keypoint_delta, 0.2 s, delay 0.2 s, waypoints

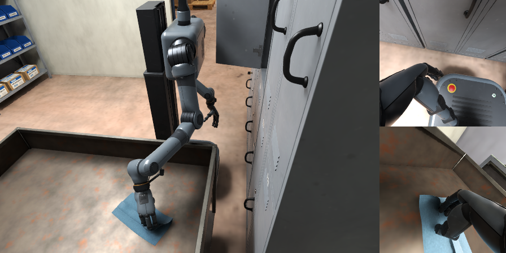R -204 887 531, 1 100 -4, 21 -4 -98, 30, tips 17 24 123, 26 70 124, 6 71 124, -13 40 67. L 91 1059 1384, -43 69 -58, -71 -66 -25, 96, tips 17 13 122, 29 -106 123, 6 -107 125, -18 -107 121. Camera 1501, -4 62 79, 100 6 0

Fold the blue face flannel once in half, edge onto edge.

R501504495495502527507499471t501482501i501513500m500512501r500500499 L500499500
